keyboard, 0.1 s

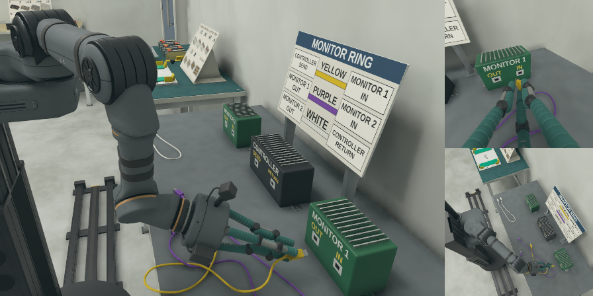R 125 478 511, 93 37 -1, 22 -56 -80, 17. Base. Camera 560, 0 45 89, 100 0 0

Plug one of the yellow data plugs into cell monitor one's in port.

> a2 s6 k5 l2 x16
